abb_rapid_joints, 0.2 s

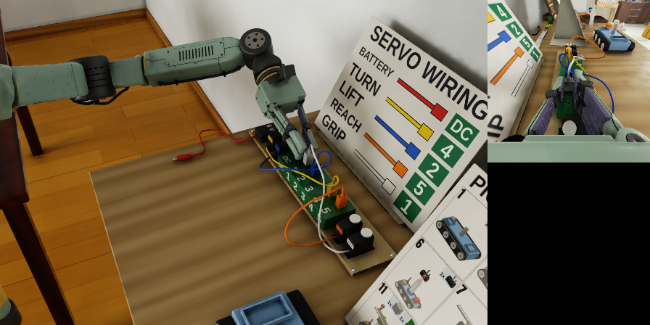R joints -18 62 73 81 57 74 71, 635 -403 74, -53 -77 -36, -83 56 2, 15. Torso joints 616. Base. Camera -51 -705 678, 63 41 -66, 54 -84 0
MoveAbsJ [-17.8,61.9,73.1,81.4,56.6,74.0,70.6], vmax, fine, tool0;
g_MoveTo 14.7;
Set_torso [615.8];
Set_base [0.0,0.0,0.0];

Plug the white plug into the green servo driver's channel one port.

MoveAbsJ [-17.8,61.5,73.6,81.2,57.3,73.6,71.0], vmax, fine, tool0;
g_MoveTo 0.0;
Set_base [-0.1,-0.1,0.0];
